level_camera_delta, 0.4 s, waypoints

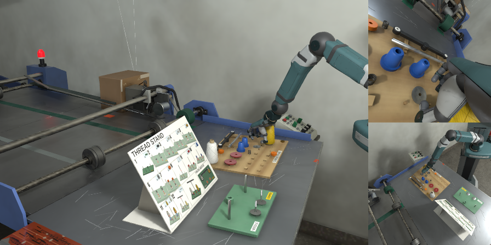R 349 721 1802, 0 100 0, -59 0 81, 31, tips 16 16 108, 15 79 109, 6 44 74. Base. Camera 757, -1 32 95, 100 2 0

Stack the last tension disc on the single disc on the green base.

R500530500500500500497t501502499i501497498m500500500
